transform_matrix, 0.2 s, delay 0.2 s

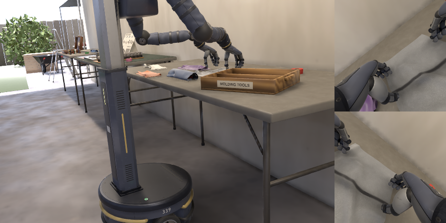R 575 -87 842, 0 6 -100, 100 3 0, 57, tips 15 11 124, 21 82 125, 4 82 125, -12 83 122, -28 85 110. L 576 116 843, 1 -7 -100, -100 6 -1, 56, tips 15 -11 124, 21 -82 125, 4 -83 125, -13 -83 121, -28 -86 110. Base. Camera -614 -1568 1086, 44 86 -25, 88 -47 -8
right matrix: -0.035 0.999 0.000 0.575 0.997 0.034 0.062 -0.087 0.062 0.003 -0.998 0.842; gripper: 0.057; thumb: 0.015 0.011 0.124; index: 0.021 0.082 0.125; middle: 0.004 0.082 0.125; ring: -0.012 0.083 0.122; little: -0.028 0.085 0.110
left matrix: -0.059 -0.998 0.005 0.576 -0.996 0.059 -0.065 0.116 0.065 -0.009 -0.998 0.843; gripper: 0.056; thumb: 0.015 -0.011 0.124; index: 0.021 -0.082 0.125; middle: 0.004 -0.083 0.125; ring: -0.013 -0.083 0.121; little: -0.028 -0.086 0.110
base: 0.000 0.000 0.000

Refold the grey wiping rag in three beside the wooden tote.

right matrix: 0.011 1.000 0.015 0.603 0.998 -0.012 0.064 -0.090 0.064 0.014 -0.998 0.819; middle: 0.004 0.083 0.125; ring: -0.012 0.082 0.122
left matrix: -0.020 -1.000 0.011 0.606 -0.998 0.020 -0.061 0.112 0.061 -0.012 -0.998 0.819; gripper: 0.057; little: -0.028 -0.085 0.110
